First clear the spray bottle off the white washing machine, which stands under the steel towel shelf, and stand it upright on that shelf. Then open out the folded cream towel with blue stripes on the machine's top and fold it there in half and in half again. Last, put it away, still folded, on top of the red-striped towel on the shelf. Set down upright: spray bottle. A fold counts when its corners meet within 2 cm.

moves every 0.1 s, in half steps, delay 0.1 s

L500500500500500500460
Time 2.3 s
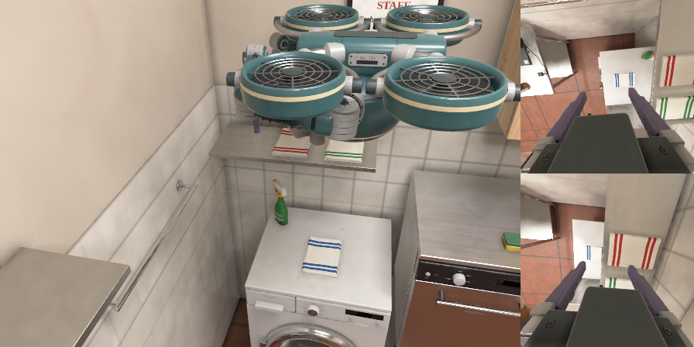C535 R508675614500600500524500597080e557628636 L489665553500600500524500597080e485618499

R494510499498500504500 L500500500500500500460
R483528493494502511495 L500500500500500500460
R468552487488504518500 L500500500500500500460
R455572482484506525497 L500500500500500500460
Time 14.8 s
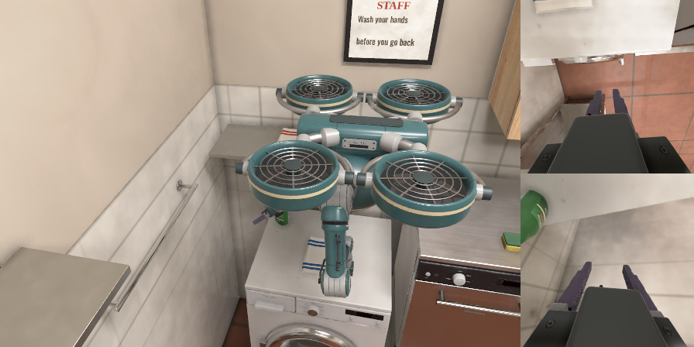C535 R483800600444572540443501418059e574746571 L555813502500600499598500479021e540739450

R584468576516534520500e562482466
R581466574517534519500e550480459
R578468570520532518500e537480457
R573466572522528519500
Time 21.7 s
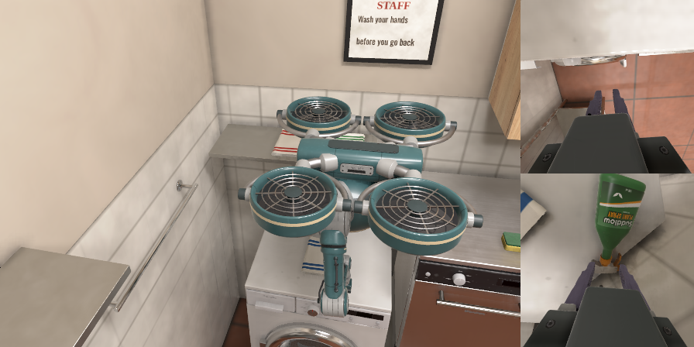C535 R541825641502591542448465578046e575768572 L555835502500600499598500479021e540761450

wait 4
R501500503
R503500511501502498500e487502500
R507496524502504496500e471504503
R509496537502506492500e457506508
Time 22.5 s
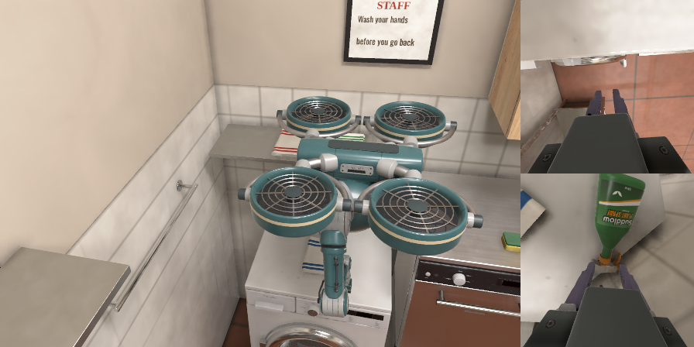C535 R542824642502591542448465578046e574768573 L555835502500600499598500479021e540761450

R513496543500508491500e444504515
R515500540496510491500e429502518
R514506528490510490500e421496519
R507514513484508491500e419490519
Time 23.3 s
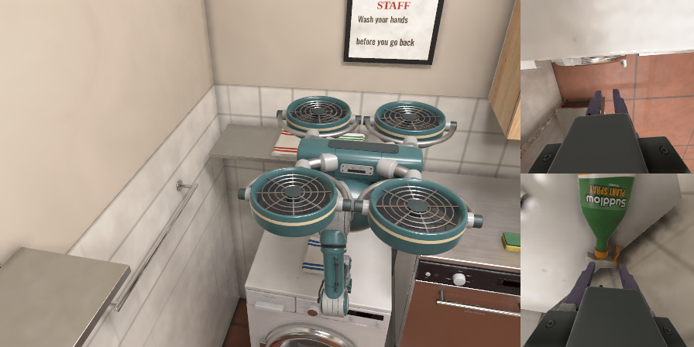C535 R543828649513595527452483586046e545765579 L555835502500600499598500479021e540761450

R479514480485498503500e467486507
R490508490
hold
hold
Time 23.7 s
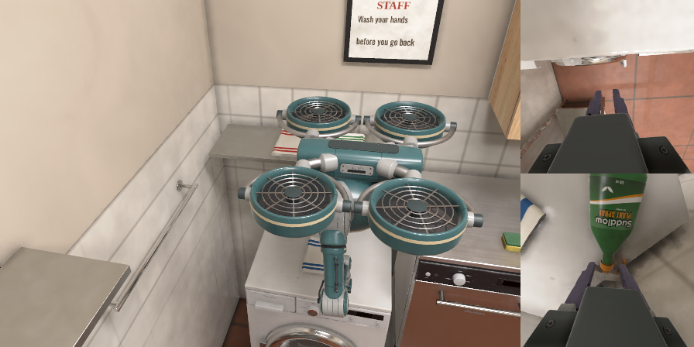C535 R540831645512598518451490587046e540764580 L555835502500600499598500479021e540761450

R500498500
hold
R500502500500500500494
R501510503
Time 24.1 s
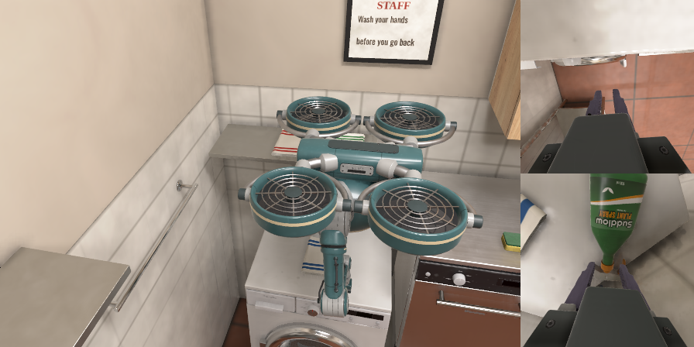C535 R540831645512598518451490587046e541764580 L555835502500600499598500479021e540761450

R502518505
R503530506
R505538507
R505540507
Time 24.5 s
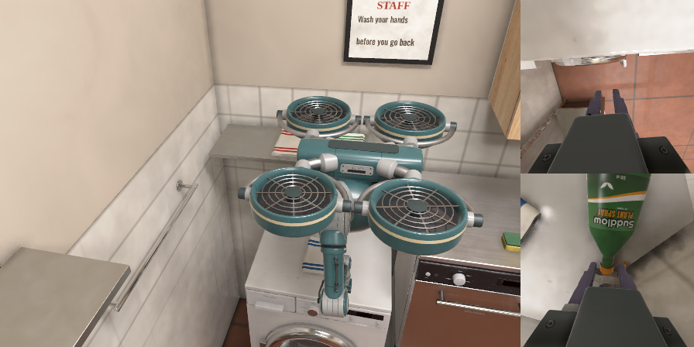C535 R540836647512598518452490587040e542764583 L555835502500600499598500479021e540761450

R505534507
R503530506
R502526505
R501522503
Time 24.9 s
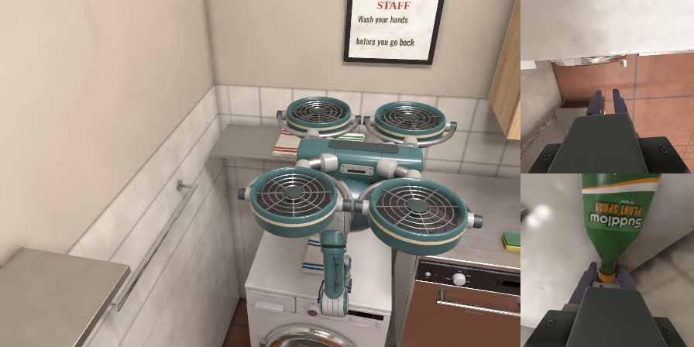C535 R541842648512598518452490587040e544764585 L555835502500600499598500479021e540761450

R501516503
hold
hold
R500500500
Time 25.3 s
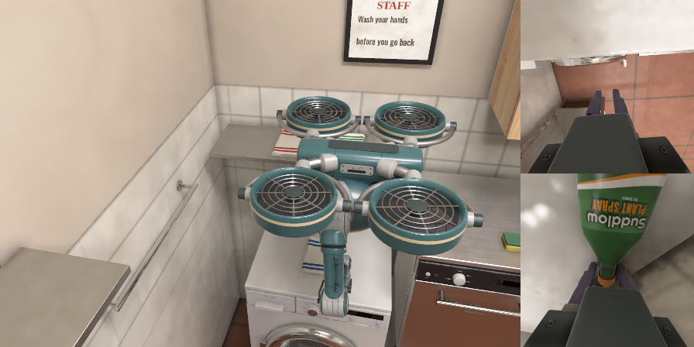C535 R541845648512598518452490587040e545764587 L555835502500600499598500479021e540761450

R500500500500498500460
hold
R500500500500500500500
hold
hold
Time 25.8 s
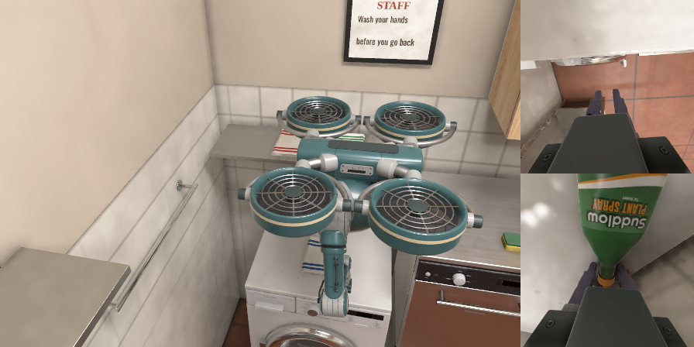C535 R541845648512598518451490587037e545764587 L555835502500600499598500479021e540761450

hold
hold
hold
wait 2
R497492496503500495500
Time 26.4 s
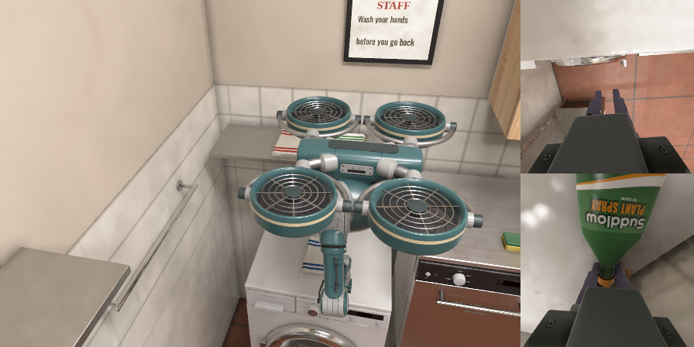C535 R541845648512598518451490587028e545764587 L555835502500600499598500479021e540761450

R495482493507500488500
R488470489510500478500
R480460487513498473500
R464454494518490471500
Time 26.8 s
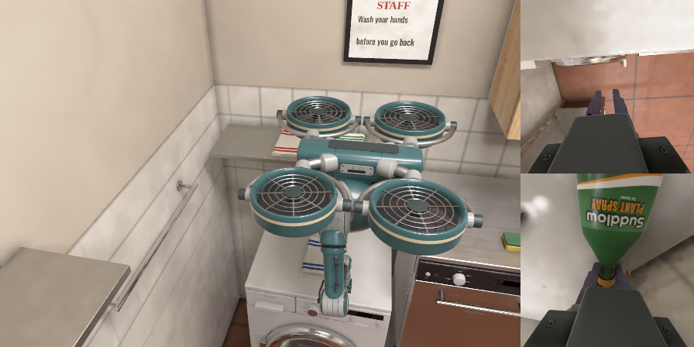C535 R540841647522595523450490586028e542764584 L555835502500600499598500479021e540761450

R453456499519482474500
R443458505521476475500
R441460504520476477500
R441460504518476476500
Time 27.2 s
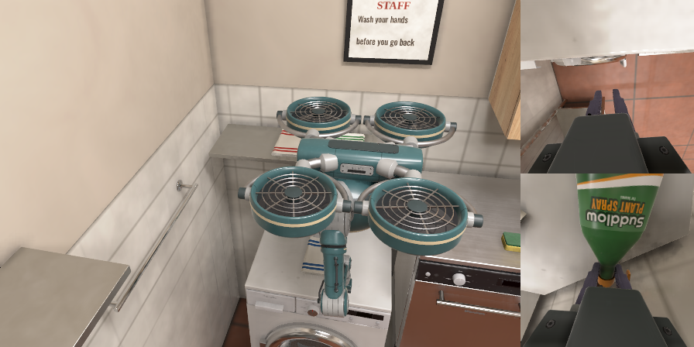C535 R529831646536583542436489576028e536762578 L555835502500600499598500479021e540761450

R443458505518478476500
R443458505520476477500
R447460505520476479500
R459468505522474485500
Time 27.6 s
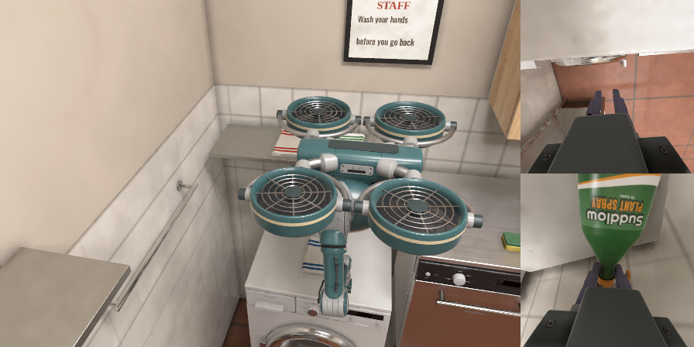C535 R519824647541571557424492565028e533759578 L555835502500600499598500479021e540761450

R468474508525472488500
R475478504525472491500
R472478505526472489500
R473476503526472489500
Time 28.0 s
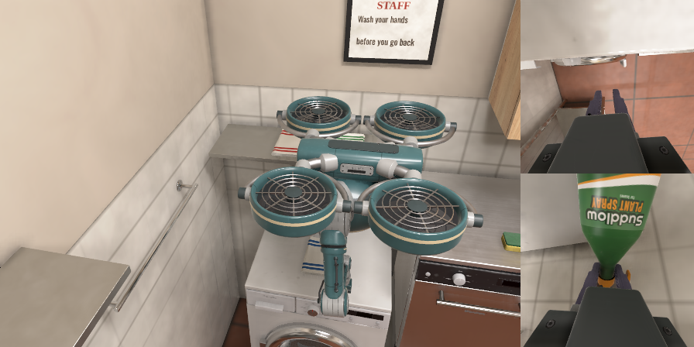C535 R512818648532555577412488545028e534761575 L555835502500600499598500479021e540761450

R473478503525472491500
R473476503525472491500
R473476503526470489500
R473476503526470489500
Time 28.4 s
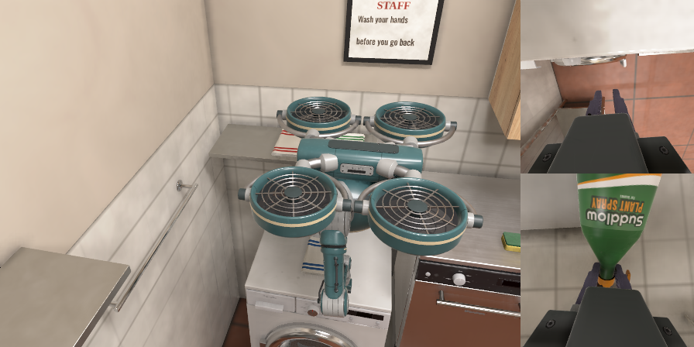C535 R506814648519538591404488525028e538763573 L555835502500600499598500479021e540761450

R473476499525470491500
R473474499525472491500
R474474497526472489500
R475476496526472489500
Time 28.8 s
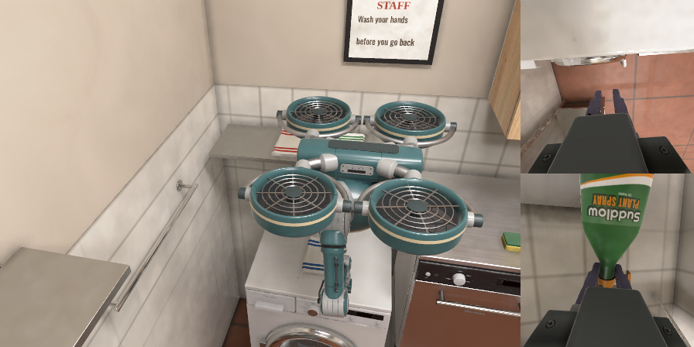C535 R502810648503522597401491505028e542764573 L555835502500600499598500479021e540761450

R474472493525472491500
R467464482522470494500e527508488
R458452472520468497500e538510475
R454442454515466501500
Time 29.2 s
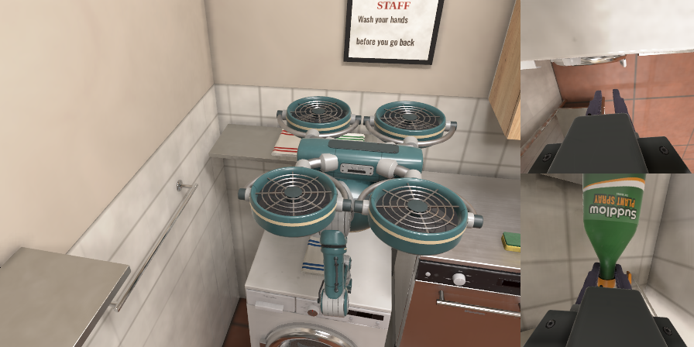C535 R496803645484506598401497484028e547766574 L555835502500600499598500479021e540761450

R454432443513464505500
R454426434512462507500
R455424432514462508500e559504489
R457424433513464509500
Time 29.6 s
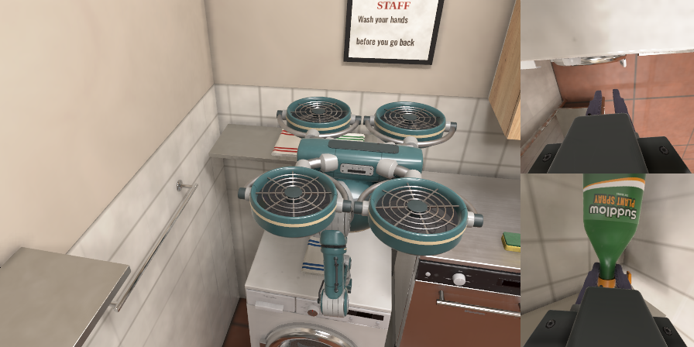C535 R485789631456497590410497456028e561768566 L555835502500600499598500479021e540761450

R455426432513464509500
R456426430513462509500
R457424429516462509500
R459426430514464508500
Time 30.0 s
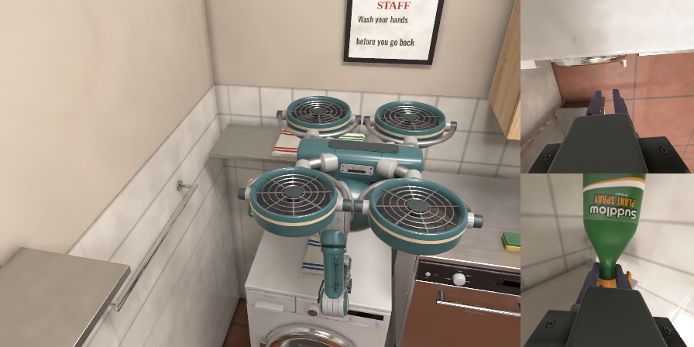C535 R477775617435487575425496434028e569768566 L555835502500600499598500479021e540761450

R456426430513464509500
R457426429513462509500
R458426427513462509500
R459426425513462509500
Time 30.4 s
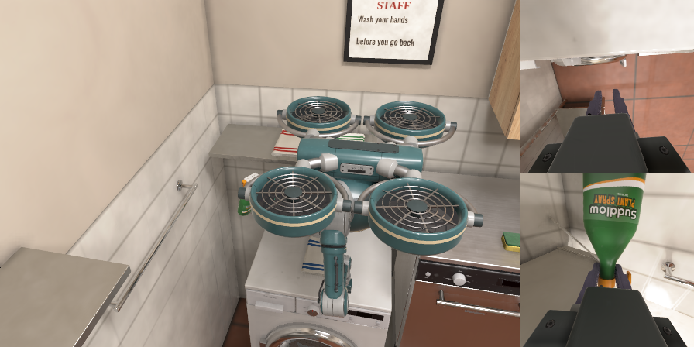C535 R470762604421479557442498419028e572768567 L555835502500600499598500479021e540761450

R460428428511464508500
R466438441510470508500
R477454458509478505500
R487474477505488503500
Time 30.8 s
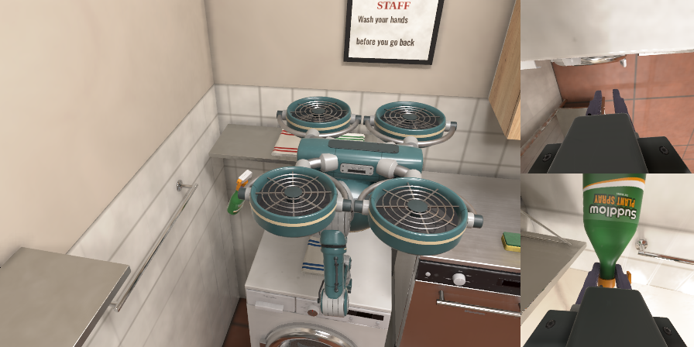C535 R463750591411472536462502408028e572768569 L555835502500600499598500479021e540761450

hold
R498494499501500503500
R499496502
hold
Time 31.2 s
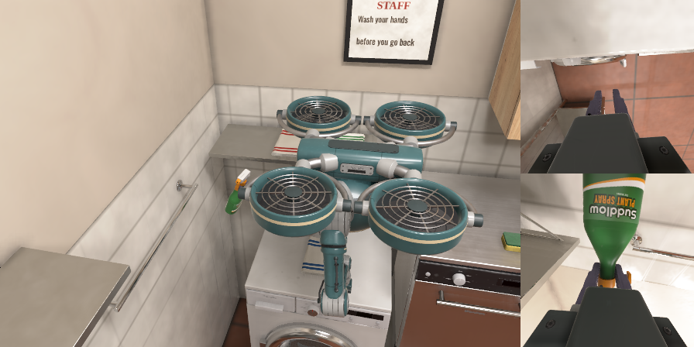C535 R462748588410471533465503406028e571768570 L555835502500600499598500479021e540761450

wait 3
R499496502
hold
hold
R499494502 L500498500
R499488502e500492500 L500492500e499492497
R500478500e500482500 L500482500e499480497
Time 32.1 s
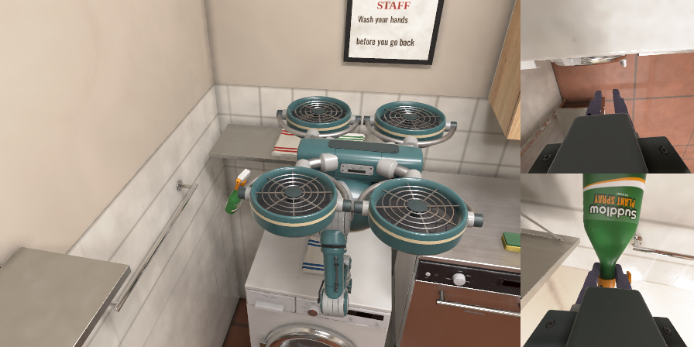C535 R462747589410471533465503406028e571768570 L555835502500600499598500479021e540761450

R500468500e501470503 L499472502e498470499
R498460499e500462504 L499464502e498462499
R497452501e499456502 L499454502e499454497
R497444501e497454496 L500446500e500452496
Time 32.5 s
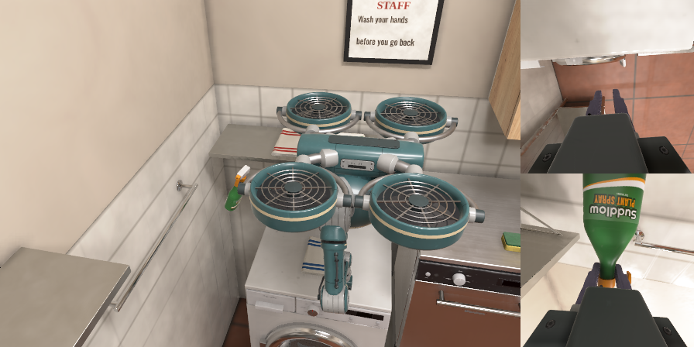C535 R462741589410471533465503406028e571761569 L555828502500600500598500479021e540754450

R499440502e499454493 L500444500e500452496
R500444500e500454496 L498448499e500454496
R500450500e500456500 L500454500e499454497
R500450500503500504500e501456503 L499454502e499454497
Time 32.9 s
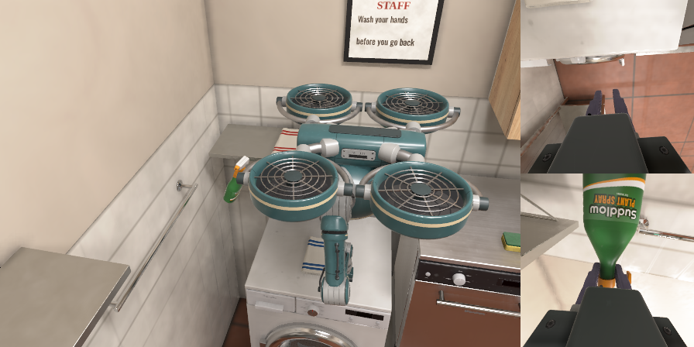C535 R462730589410471533465503406028e571751567 L555817502500600500598500479021e540744450

R499452502e501456507 L499458502e500454500
R499452502e501454507 L499456502e498454499
R500452500e500454504 L500456500e499454497
R500452500500500500500e501454503 L500454500e499454497
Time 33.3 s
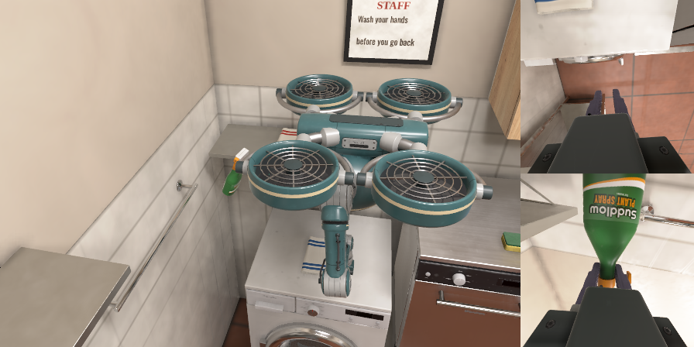C535 R462721589410470532465503406028e571742568 L555808502500600499598500479021e540735450

R498452499e501456503 L500454500e499454497
R497452501e500456504 L499456502e499454497
R499450502e500456504 L497456501e499454497
R499450502e500454504 L499454502e499454497
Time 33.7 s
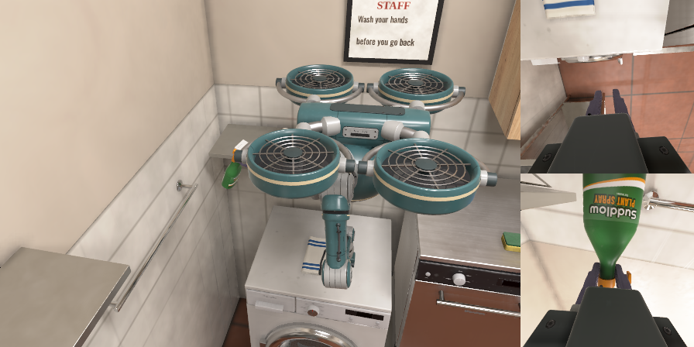C535 R462713589410471532465503406028e571735568 L555800502500600500598500479021e540728450

R500450500e501454503 L500452500e499452497
R500450500e500454504 L500452500e499452497
R500452500e500456504 L500456500e499454497
R500454500e500456504 L499458502e501456498
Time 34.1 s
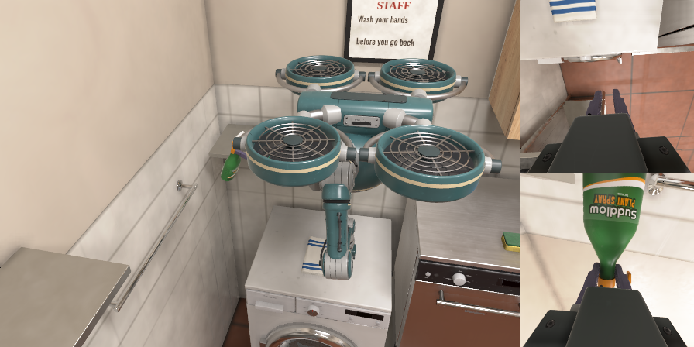C535 R462703589410471532465503406028e571724568 L555790502500600500598500479021e540717450

R498452499e500456504 L499456502e501454498
R499452502e499454506 L500456500e498452499
R499450502e500454504 L500454500e498452499
R500450500e500454504 L498454499e499452497
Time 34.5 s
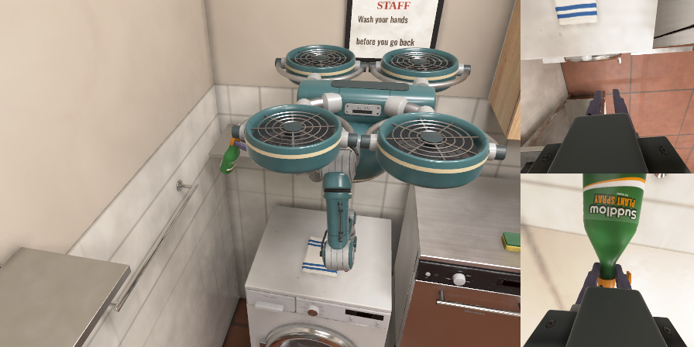C535 R462695589410471532465503406028e571717568 L555782502500600500598500479021e540710450

R498452499e499454506 L499456502e501454498
R500460500e500456513 L499462502e500454500
R499468502e500462516 L499472502e499460502
R500478500e500476512 L498482499e498474499
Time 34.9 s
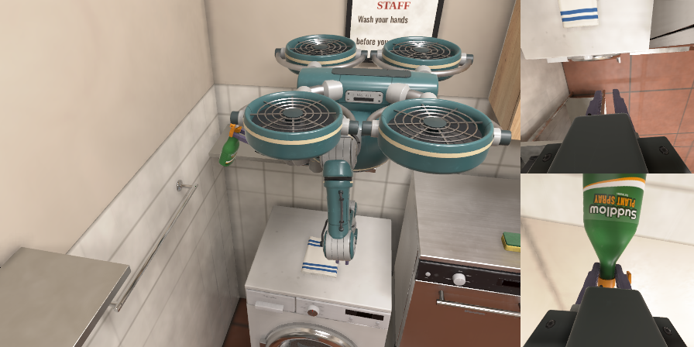C535 R462685589410470532465503406028e571706569 L555773502500600500598500479021e540699450

Re499492506
hold
hold
hold
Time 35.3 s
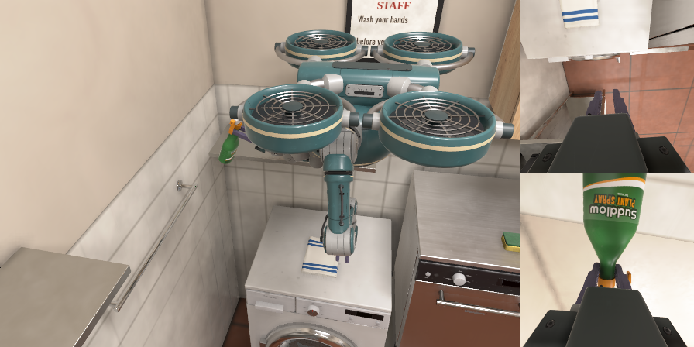C535 R462684589410470532465503406028e571705570 L555771502500600499598500479021e540698450

L500498500
Re499502515
Re499502531
Re498502542
R498496504e498500542
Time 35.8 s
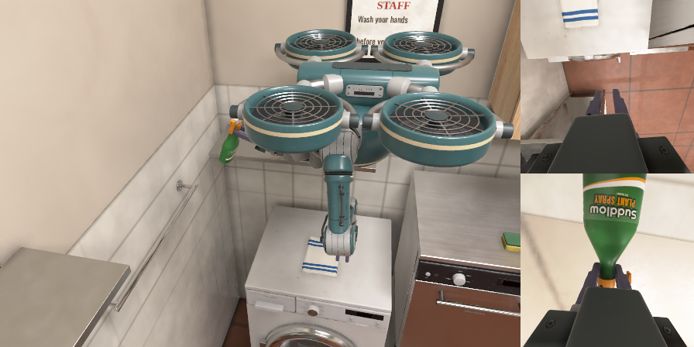C535 R462684589410470532465503406028e571705572 L555771502500600499598500479021e540698450

R497498519500500500500e499500531
R496498541497500496500e500500516
R494502570496500491500e501500503
R495502588495502488500e498500520
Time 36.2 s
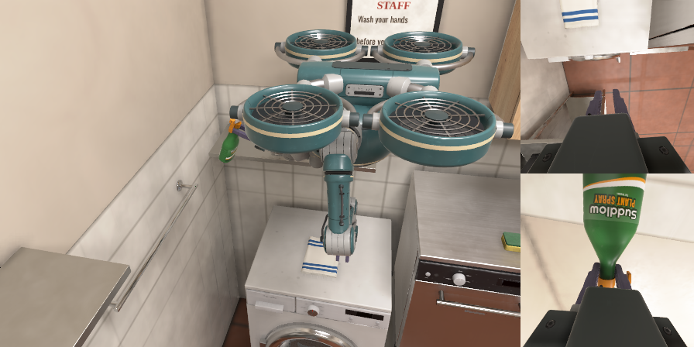C535 R461684592410472533465503406028e571705578 L555771502500600499598500479021e540697450

R495500600493502487500e497496564
R494498602493502487500e496486603
R493498601494502485500e496474612
R493500601494504485500
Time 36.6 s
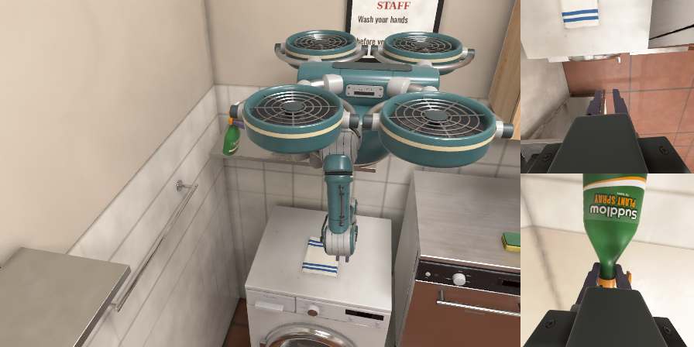C535 R460685614407484534465501406028e570702595 L555771502500600500598500479021e540698450

R494502599493502487500
R495502600493502487500
R495502600493502487500
R495504597494504485500
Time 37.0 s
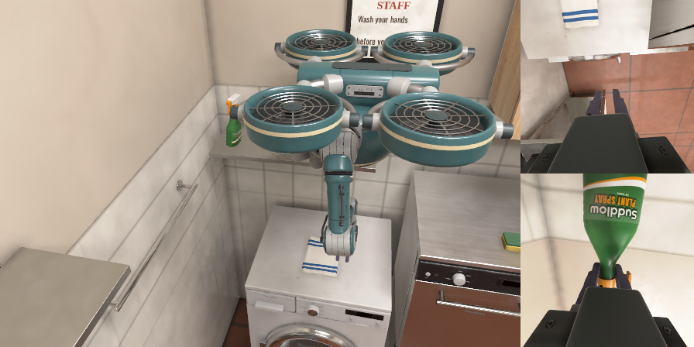C535 R458686633407495535464501407028e570693613 L555771502500600500598500479021e540698450

R496516582495502488500
R498528563496502491500
R500532534
R499528511
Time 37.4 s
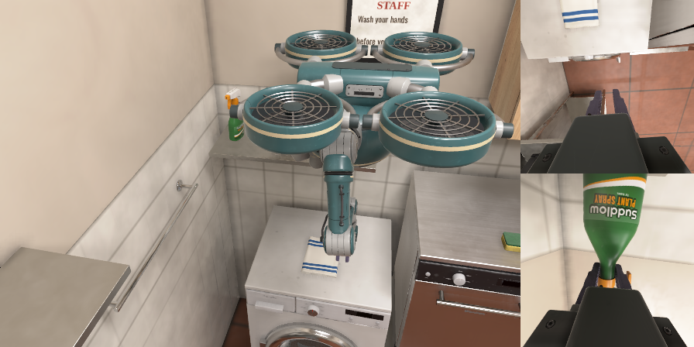C535 R457689648407503536464500407028e568687619 L555771502500600500598500479021e540698450

R500518500
hold
hold
R500498500500500500500
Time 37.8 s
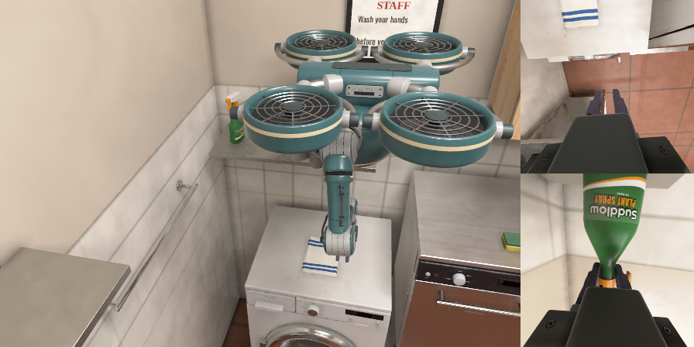C535 R457693649407504537463500407028e568689618 L555771502500600499598500479021e540698450

hold
hold
R498500499
R498504499
R500508500
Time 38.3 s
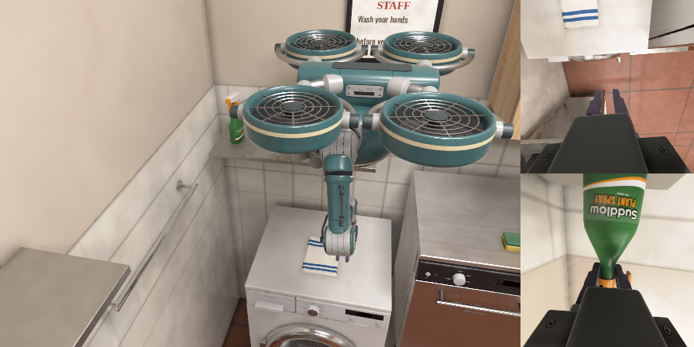C535 R457694649407504537463500407028e568689617 L555771502500600499598500479021e540698450

R499508502
R499508502500500500500
hold
hold
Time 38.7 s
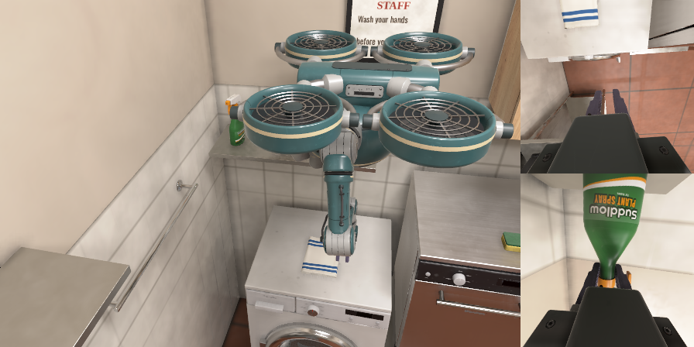C535 R457696649407504537463500407028e567690616 L555771502500600499598500479021e540698450

R500498500
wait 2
R500498500
R500500500
R500502500
R499504502
hold
